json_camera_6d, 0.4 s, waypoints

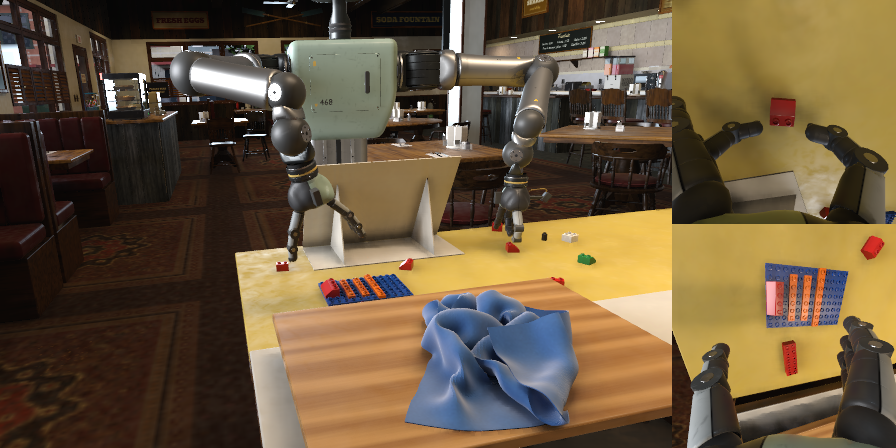R -23 34 1043, 27 87 41, 90 -38 22, 126, tips 0 -75 145, 23 74 147, 0 74 147, -23 74 147. L 485 41 1371, 3 97 26, -10 26 -96, 44, tips 0 32 129, 23 -103 129, 0 -30 131, -23 -100 132. Base. Camera 450, -3 -96 -26
{"right": {"position": [-0.023, 0.034, 1.043], "rotation": [-0.347, -0.315, 0.883, 0.899, -0.379, 0.218], "gripper": 0.126, "thumb": [0.000, -0.075, 0.145], "index": [0.023, 0.074, 0.147], "middle": [0.000, 0.074, 0.147], "ring": [-0.023, 0.074, 0.147]}, "left": {"position": [0.485, 0.041, 1.371], "rotation": [0.994, -0.001, -0.107, -0.103, 0.260, -0.960], "gripper": 0.044, "thumb": [0.000, 0.032, 0.129], "index": [0.023, -0.103, 0.129], "middle": [0.000, -0.030, 0.131], "ring": [-0.023, -0.100, 0.132]}, "base": [0.000, 0.000, 0.000]}

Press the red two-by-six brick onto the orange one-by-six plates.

{"right": {"position": [-0.016, 0.029, 0.988], "rotation": [-0.343, -0.238, 0.909, 0.939, -0.118, 0.324], "gripper": 0.126, "thumb": [0.000, -0.075, 0.145], "index": [0.023, 0.074, 0.147], "middle": [0.000, 0.074, 0.147], "ring": [-0.023, 0.074, 0.147]}, "left": {"position": [0.485, 0.041, 1.371], "rotation": [0.994, -0.001, -0.108, -0.103, 0.260, -0.960], "gripper": 0.044, "thumb": [0.000, 0.032, 0.130], "index": [0.023, -0.103, 0.129], "middle": [0.000, -0.031, 0.131], "ring": [-0.023, -0.104, 0.128]}, "base": [0.000, 0.000, 0.000]}
